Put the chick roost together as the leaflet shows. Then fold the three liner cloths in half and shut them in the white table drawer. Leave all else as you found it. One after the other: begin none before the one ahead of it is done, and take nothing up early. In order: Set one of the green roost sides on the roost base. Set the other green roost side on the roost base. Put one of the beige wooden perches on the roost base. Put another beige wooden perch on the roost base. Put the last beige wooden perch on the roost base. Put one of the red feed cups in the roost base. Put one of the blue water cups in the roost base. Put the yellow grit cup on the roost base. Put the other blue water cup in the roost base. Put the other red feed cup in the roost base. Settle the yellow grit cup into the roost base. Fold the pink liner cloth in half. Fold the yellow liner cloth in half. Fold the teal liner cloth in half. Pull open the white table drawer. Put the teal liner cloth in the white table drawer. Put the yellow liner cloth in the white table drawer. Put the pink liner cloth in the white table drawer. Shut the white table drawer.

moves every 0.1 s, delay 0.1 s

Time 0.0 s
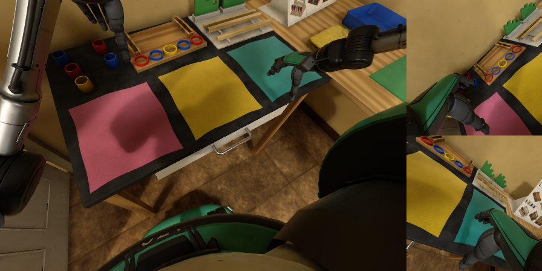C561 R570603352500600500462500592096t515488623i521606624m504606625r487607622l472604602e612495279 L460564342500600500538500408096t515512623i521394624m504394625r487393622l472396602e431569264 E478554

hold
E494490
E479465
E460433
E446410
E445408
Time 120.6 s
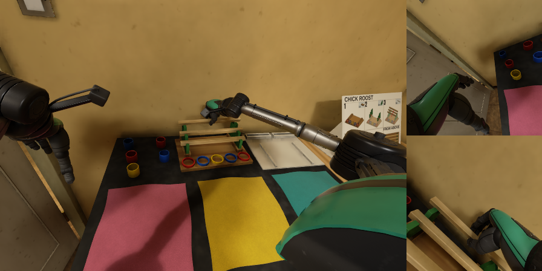C534 R518595416493593536460464584011t515532625i521559626m505557625r487554622l473553609e589554316 L433575321500600500561500421096t515512623i521394624m504394625r487393622l472396602e425579239 E462528

R500499498498501500500
R500500499497501499500
R499500500495500499500
R499501501494500499500
R500501502494500498500
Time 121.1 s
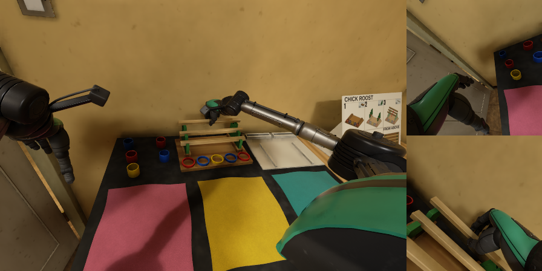C534 R517596416494595531461469587011t515532625i521559626m505557625r487554622l473553609e588554317 L433575321500600500561500421096t515512623i521394624m504394625r487393622l472396602e425579239 E462528

R500501502494500498500
R500501501493500498500
R500501501493500498500
R499501501493500498500
R499501501494500499500
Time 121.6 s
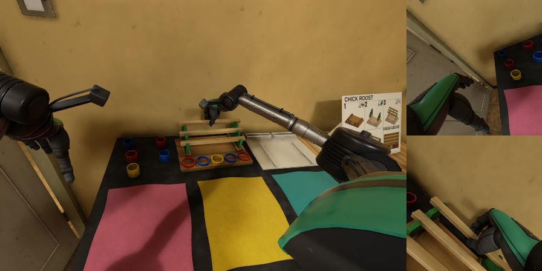C534 R518597416497598519460481590011t515532625i521559626m505557625r487554622l473553609e584555319 L433575321500600500561500421096t515512623i521394624m504394625r487393622l472396602e425579239 E462528

R499501501494500499500
R500501502494500498500
R500501501493500498500
R500501501494500498500
R499501501494500498500
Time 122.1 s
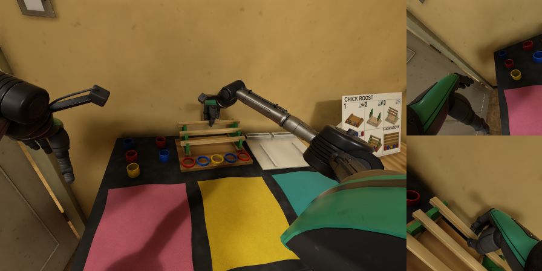C534 R517598416500600508460493591011t515532625i521559626m505557625r487554622l473553609e578556322 L433575321500600500561500421096t515512623i521394624m504394625r487393622l472396602e425579239 E462528

R499501501496500499500
R500502500
R501502500
R501503501
R500504501
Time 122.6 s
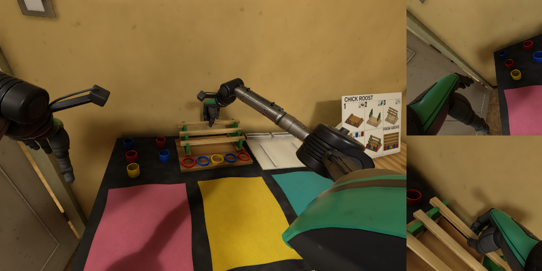C534 R517598417501600503459497591011t515532625i521559626m505557625r487554622l473553609e575556323 L433575321500600500561500421096t515512623i521394624m504394625r487393622l472396602e425579239 E462528

Rt500520493i500489496m500498500
hold
R500500500
hold
hold
hold
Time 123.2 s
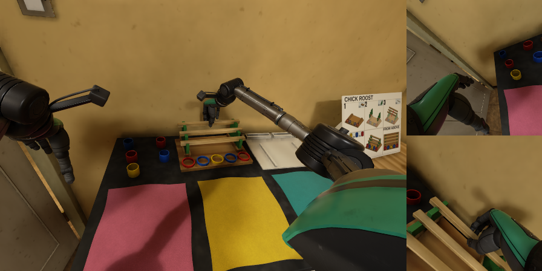C534 R517598417501600503459497591011t515532625i522559626m505557626r487554622l473553609e575556323 L433575321500600500561500421096t515512623i521394624m504394625r487393622l472396602e425579239 E462528

hold
R500501500
R501501500t499512497i499494498m500499499r500498499
R501500500499500500500t500501500i500499500m500499500r500499500
Rt500499500i500501500m500501500r500501500l500501500
Rt500499500i500501500m500502500r500502500l500502500
Rt500498500i500502500m500503500r500503500l500503500
Rt500498500i500503500m500503500r500503500l500503500
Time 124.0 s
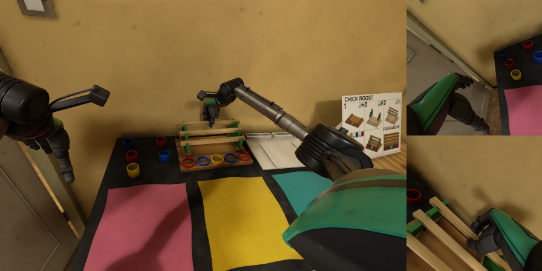C534 R517598417501600502459498591015t515530625i522561627m505559626r487556622l473555609e574556323 L433575321500600500561500421096t515512623i521394624m504394625r487393622l472396602e425579239 E462528

Rt500494499i500508499m500508500r501507499l499511500
Ri499508499m500509499r500512500l500515500
Rt500497499r500511500l499511500
Ri499502500l500506500
hold
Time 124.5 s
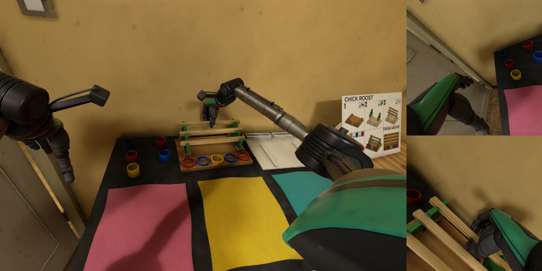C534 R517598417501600502459498591030t515524624i521569626m505569625r487568622l472570609e574556323 L433575321500600500561500421096t515512623i521394624m504394625r487393622l472396602e425579239 E462528

R500497499
R500493499
R500487499
R500481498
R495479494500502500500
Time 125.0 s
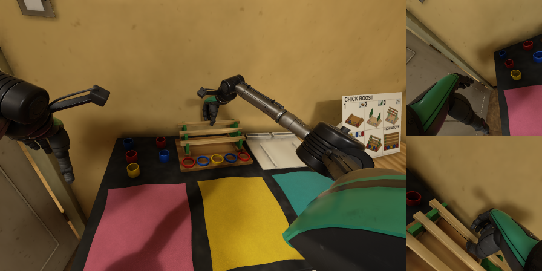C534 R517595416501600503459498591030t515524624i521569626m505569625r487570622l472571609e575556323 L433575321500600500561500421096t515512623i521394624m504394625r487393622l472396602e425579239 E462528

R483481487500506500500
R470485479500510500500
R461488472500514500500
R458490470500515500500
R458492472500516501500
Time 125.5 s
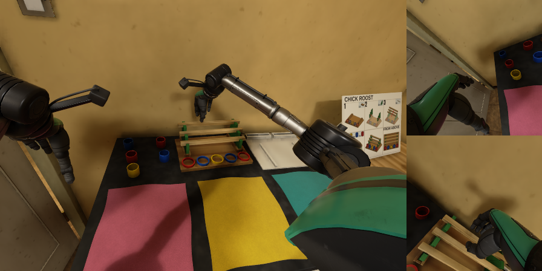C534 R505587407501600503475498597030t515524624i521569626m505569625r487570622l472571609e573555324 L433575321500600500561500421096t515512623i521394624m504394625r487393622l472396602e425579239 E462528

R459496476500516502500
R462502479500517503500e472504506
R464504480500517504500
R465505481500517505500
R464506482500517505500
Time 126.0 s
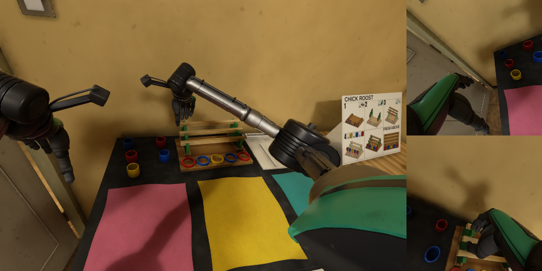C534 R485586395497600503504497600030t515524624i521569626m505569625r487570622l472571609e560557327 L433575321500600500561500421096t515512623i521394624m504394625r487393622l472396602e425579239 E462528

R465506483500518505500
R465505482501518505500
R465505482501517505500
R465506481500517505500
R465506482500517505500e462500494
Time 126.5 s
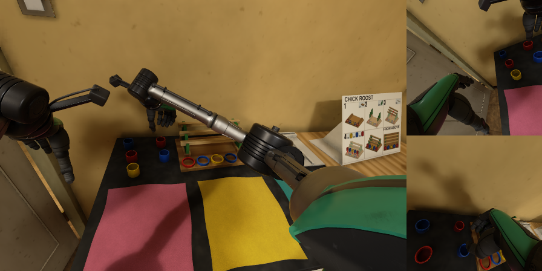C534 R466589386489599507535498594030t515524624i521569626m505569625r487570622l472571609e542561327 L433575321500600500561500421096t515512623i521394624m504394625r487393622l472396602e425579239 E462528

R463510485501514504500e460498491
R459518489501508502500e458499488
R460523493
R467520496
R479512498
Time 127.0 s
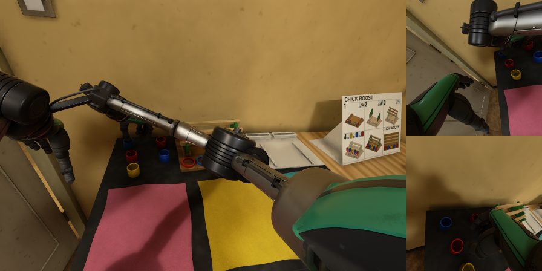C534 R447597380486599509550499586030t515524624i521569626m505569625r487570622l472571609e521561321 L433575321500600500561500421096t515512623i521394624m504394625r487393622l472396602e425579239 E462528

R491505499
hold
R500499500
hold
Ri500501500
Rt499493502i501509502m500505502r500496498
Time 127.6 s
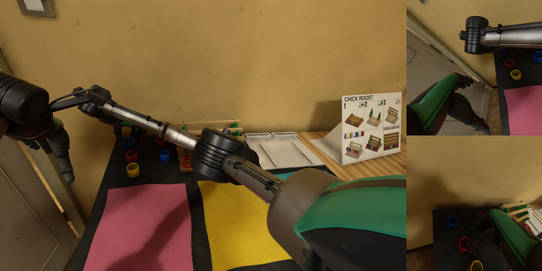C534 R443600380485598509550499587030t515524624i521569626m505569625r487570622l472571609e515561319 L433575321500600500561500421096t515512623i521394624m504394625r487393622l472396602e425579239 E462528

Rt499480502i501519502m500516502r501482487l503488496
Rt500473501i502529500m501526502r502470466l505474483
Rt501474498i502526497m502526500r502476456l507469462
Rt501482497i502516497m502521498r501490462l504482460
Ri501507498r501499482l501495471
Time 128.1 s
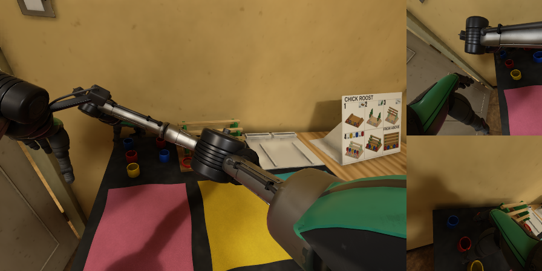C534 R443600380485598509550499587090t515494625i523602626m506598627r490539580l479539581e515561319 L433575321500600500561500421096t515512623i521394624m504394625r487393622l472396602e425579239 E462528

hold
Rr500500498
R500502499t499509501i500494501m500496500r500501496l500501498
R501505499t499514501i500488501m500490500
R501510499t500515501i500487501m500489500l500500499
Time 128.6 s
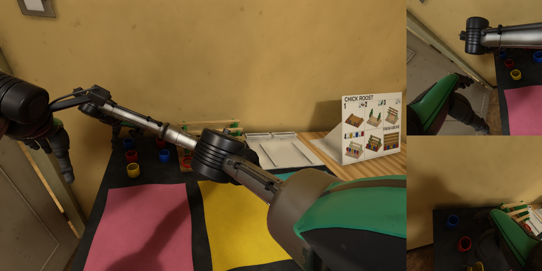C534 R443600380485598509550499587094t515493624i524601625m507603626r490540567l479539560e515561319 L433575321500600500561500421096t515512623i521394624m504394625r487393622l472396602e425579239 E462528

R502515499t500511500i500489500m500489500
R503519498499500500500t500505500i500496500m500489500
R503520498t500504500i500496500m500495500
R502520498t500502500i500496500m500495500
R501518499t500505500i500499500m500500499
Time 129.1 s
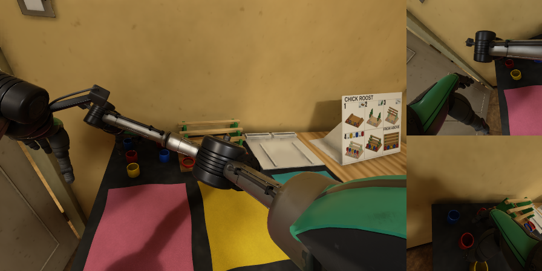C534 R444609379485599508550500587066t515507624i524588626m507588626r490540566l479539560e517564318 L433575321500600500561500421096t515512623i521394624m504394625r487393622l472396602e425579239 E462528

R501516499t500501500i500500499m500498500
R501515499t500503500i500499500m500498500
R500513499t500498500m500499500
R500511500
R500507500
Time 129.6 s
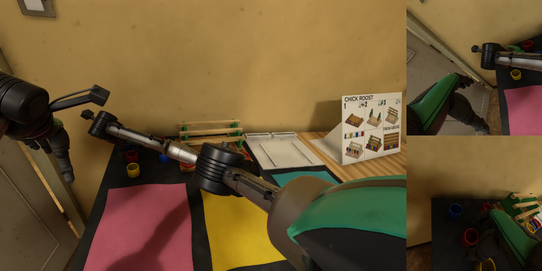C534 R444617379485599508550500587061t515510624i524586626m506585625r490540566l479539560e517568317 L433575321500600500561500421096t515512623i521394624m504394625r487393622l472396602e425579239 E462528

R501503500
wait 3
Rt500502500i500498500m500498500
Rt500505500i500496500m500495500
Ri500496500
Rt500504500i500495500m500495500
